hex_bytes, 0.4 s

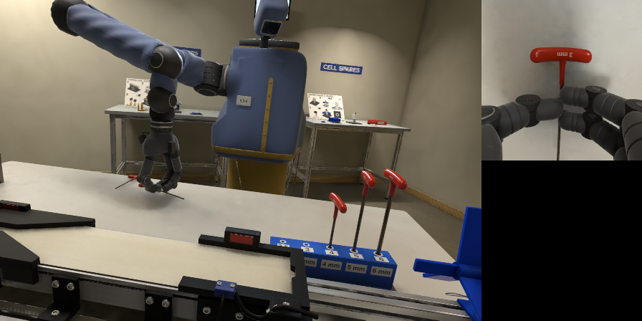R -211 317 810, 0 100 0, 55 0 83, 0, tips 0 -10 158, 15 7 160, -15 7 160. Base. Camera 1087, 2 25 97, 100 -8 0

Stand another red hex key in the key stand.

7877EB7987B17988AFFFF800800800800800800800800800800800800
